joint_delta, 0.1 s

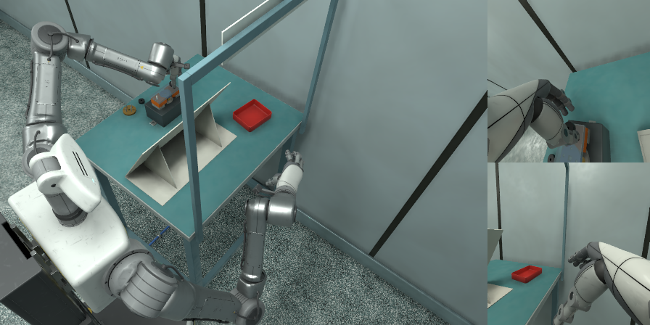R joints 27 24 -3 129 38 -74 41, 645 -168 164, 34 63 -70, 89 2 45, 104, tips 9 -10 133, 25 112 135, 7 113 135, -11 113 131. L joints 105 76 -115 109 66 -67 103, 688 416 134, 0 0 -100, -74 -67 0, 39, tips 14 -21 134, 26 -77 136, 7 -76 135, -11 -44 72. Torso joints 639. Base. Camera -19 -591 1220, 45 39 -80, 70 -71 5

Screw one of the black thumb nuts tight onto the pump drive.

Rt500500500i500500500r500500500 L499538497534482496500497t501496500i500500500m500499500r500500499 B500500500
